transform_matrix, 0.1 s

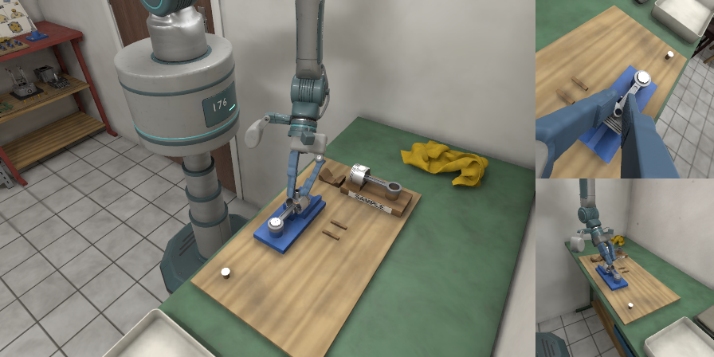R 496 -147 101, 19 -60 -78, -94 -34 3, 13. Camera 802 -681 675, -44 62 -65, 83 55 -4
matrix: 0.277 -0.942 0.192 0.496 -0.730 -0.336 -0.595 -0.147 0.625 0.025 -0.780 0.101; gripper: 0.013

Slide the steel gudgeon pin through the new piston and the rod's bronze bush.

matrix: 0.276 -0.942 0.192 0.496 -0.731 -0.335 -0.594 -0.147 0.624 0.024 -0.781 0.101; gripper: 0.034
